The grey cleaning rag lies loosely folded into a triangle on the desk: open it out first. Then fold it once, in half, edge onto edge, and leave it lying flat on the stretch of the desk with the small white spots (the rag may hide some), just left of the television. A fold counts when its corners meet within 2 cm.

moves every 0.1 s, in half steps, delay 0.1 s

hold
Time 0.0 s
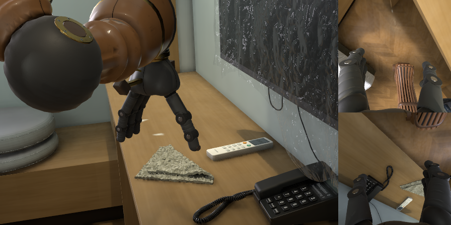C518 R491574454500600500417500556126t500425645i523574647m500574647r477574647e469521371 L403574610500600500583500444126t500576645i523426647m500426647r477426647e355520539

Rt500498499i500503499m500503499r500503499
Rt500490494i500510495m500510495r500510495
Rt500481487i500520489m500520489r500520489
Rt500476482i500524485m500524485r500524485
Rt500480484i500520486m500520486r500520486
hold
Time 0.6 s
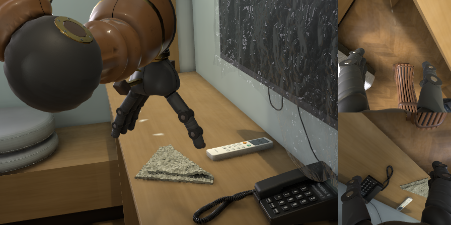C518 R491574453500600500417500556126t500411636i523591638m500591638r477591638e469521371 L403574610500600500583500444126t500576645i523426647m500426647r477426647e355520539

hold
hold
R500498502500498500500t500500501i500500499m500500499r500500499
R498494518502492500500t500509508i500490506m500490506r500490506
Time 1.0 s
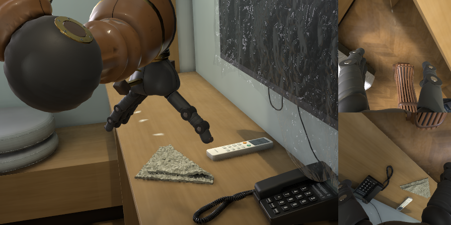C518 R491574453500600500417500556126t500399626i523602629m500602629r477602629e469521371 L403574610500600500583500444126t500576645i523426647m500426647r477426647e355520539

R499490538506482499500t500512510i500487508m500487508r500487508
R499488556508474499500t500514511i500487508m500487508r500487508
R500486570510468497500t500513510i500489508m500489508r500489508
R499484576510466497500t500512508i500488508m500488508r500488508
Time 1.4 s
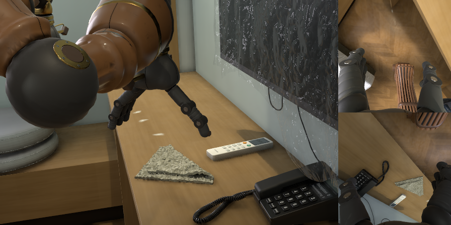C518 R491572461500600504411498545126t500407634i523591636m500591636r477591636e466529378 L403574610500600500583500444126t500576645i523426647m500426647r477426647e355520539

R497486576510466497500t500513508i500488508m500488508r500488508
R497488576510466497500t500514506i500487506m500487506r500487506
R497490576510466497500i500487504m500487504r500487504
R497490578510466497500t500508502i500488502m500488502r500488502
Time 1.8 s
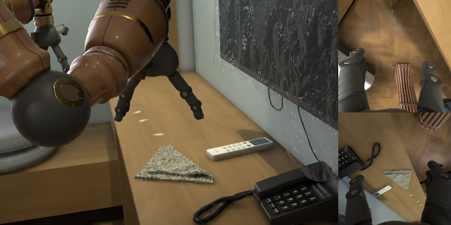C518 R491570478500599512402497520126t500421643i523577645m500577645r477577645e459541397 L403574610500600500583500444126t500576645i523426647m500426647r477426647e355520539

R497492578508466497500t500503501i500487501m500487501r500487501
R497490578506466497500t500502500i500488500m500488500r500488500
R495488580507466495500t500504500i500489500m500489500r500489500
R493488580507464495500t500511500i500489500m500489500r500489500
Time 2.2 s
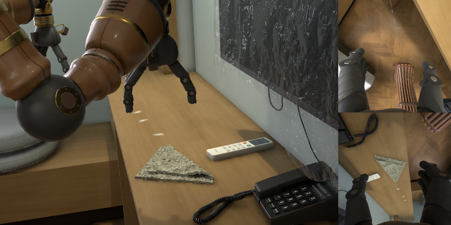C518 R490568496498598518400499493115t500428645i523561647m500561647r477561647e453546417 L403574610500600500583500444126t500576645i523426647m500426647r477426647e355520539

R493486576506466497500t500511500i500489500m500489500r500489500
R492484566504472496500t500511500i500489500m500489500r500489500
R494486550502478496500t500510500i500489500m500489500r500489500
R496492526500488498500t500510500i500489500m500489500r500489500
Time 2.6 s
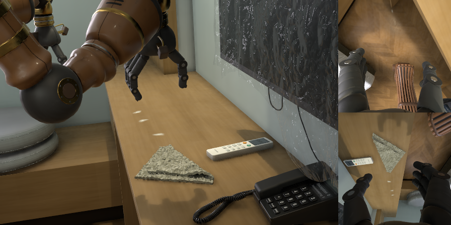C518 R489565513496598520405502468092t500439645i523548647m500548647r477548647e449545436 L403574610500600500583500444126t500576645i523426647m500426647r477426647e355520539

Rt500511500i500488500m500488500r500488500
Rt500511500i500488500m500488500r500488500
Rt500512500i500488500m500488500r500488500
R500500500t500511500i500488500m500488500r500488500
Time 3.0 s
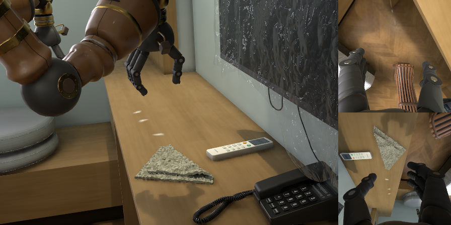C518 R488564516495598520407503463068t500449645i523535647m500535647r477535647e448544440 L403574610500600500583500444126t500576645i523426647m500426647r477426647e355520539

Rt500511500i500487500m500487500r500487500
R500502500t500511500i500487500m500487500r500487500 L498502500
R500508500t500512500i500492500m500492500r500492500e500510500 L498508500e500512500
R498520500t500512499i500494499m500494499r500494499e500524500 L500520498e500524500
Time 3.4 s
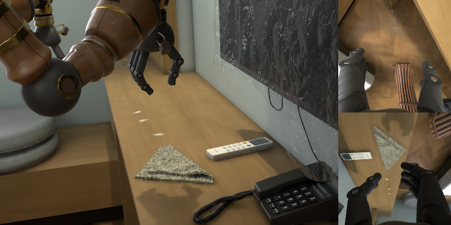C518 R488564516495598520407503464042t500461645i523521647m500521647r477521647e448544440 L403575610500600500583500444126t500576645i523426647m500426647r477426647e355520539

R498532500t500513499i500496499m500496499r500496499e500536500 L500532498e500536500
R500542500t500513500e500540498 L500542500e500540500
R500550500t500512500i500498500m500498500r500498500e498542496 L500550500e500540500
R500548500t500502499i500498500m500498500r500498500e498542496 L500548500e500540500
